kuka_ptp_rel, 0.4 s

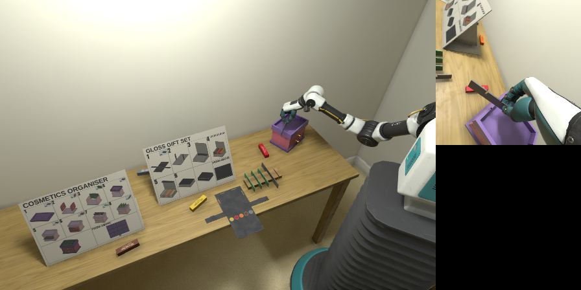R joints 25 28 85 31 -72 -6, 562 -407 979, 3 0 -100, 100 7 3, 0, tips 15 41 124, 23 54 125, 6 53 126, -10 43 56, -22 42 51. Torso joints 451. Base. Camera 338 846 1981, 33 -64 -69, -89 -45 -2

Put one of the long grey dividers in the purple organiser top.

PTP_REL {A1 0.79, A2 4.86, A3 -6.39, A4 -5.56, A5 4.76, A6 13.87}
GRIP(0.1)
